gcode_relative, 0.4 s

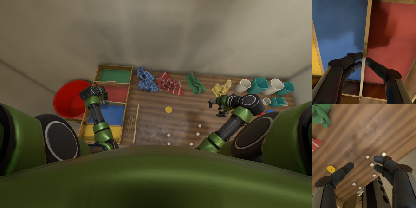R 328 -362 216, 0 0 -100, -71 -71 0, 45, tips 0 -32 146, 12 30 147, -12 30 147. L 447 371 77, -8 1 -100, 99 -8 -8, 2, tips 0 10 145, 12 -9 146, -12 -9 146. Base. Head 0 69. Camera 86 -1 942, 36 0 -93, 0 -100 0

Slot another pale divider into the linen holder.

T1 G91 G1 X0.5 Y0.3 Z0.1 A0.0 B0.0 C0.0 S45.1
T2 G91 G1 X0.4 Y0.2 Z-0.4 A0.0 B0.0 C0.0 S13.0
T2 M100 (thumb) 0.0 12.4 2.8
T2 M100 (index) 0.0 -13.6 3.0
T2 M100 (middle) 0.0 -13.6 3.0
